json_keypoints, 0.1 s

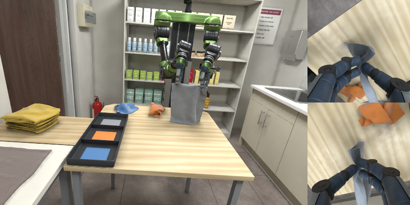R 646 -136 271, 12 -5 -99, -94 31 -13, 0, tips 0 -11 146, 12 6 147, -12 6 147. L 696 16 268, 12 -5 -99, 76 -64 12, 0, tips 0 13 144, 12 -3 146, -12 -2 146. Base. Camera 1784 -359 534, -94 7 -34, 4 100 8
{"right": {"points": [632.4, -130.5, 390.1, 655.8, -139.5, 272.3, 636.9, -133.3, 269.8], "thumb": [0.0, -10.7, 146.3], "index": [11.5, 5.6, 147.2], "middle": [-11.5, 6.3, 147.5]}, "left": {"points": [681.9, 21.6, 387.4, 703.5, 9.6, 269.5, 688.3, 22.5, 267.1], "thumb": [0.0, 13.5, 144.2], "index": [11.5, -3.3, 146.2], "middle": [-11.5, -2.2, 146.3]}, "base": [0.0, 0.0, 0.000]}

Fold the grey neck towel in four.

{"right": {"points": [616.2, -134.3, 377.1, 636.6, -142.6, 258.7, 617.7, -136.6, 256.7], "thumb": [0.0, 17.2, 130.7], "index": [11.5, -15.9, 135.6], "middle": [-11.5, -15.3, 135.9]}, "left": {"points": [659.8, 18.6, 374.8, 678.3, 8.3, 256.3, 663.1, 21.1, 254.4], "thumb": [0.0, -9.7, 132.2], "index": [11.5, 14.9, 136.4], "middle": [-11.5, 16.1, 136.2]}, "base": [0.1, 0.0, 0.000]}
